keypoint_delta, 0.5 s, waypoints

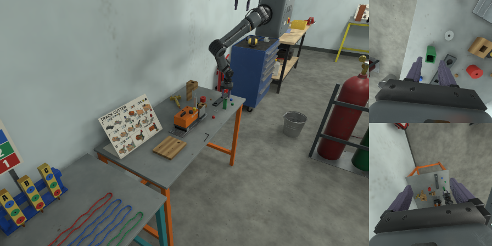R 488 352 2229, 0 100 0, 84 0 -55, 94. L 339 950 1773, 0 100 0, -93 0 37, 42. Base. Camera 1079, -1 57 82, 100 1 0

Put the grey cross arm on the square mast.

R500500500 L500549502501499500500499499 B500500500
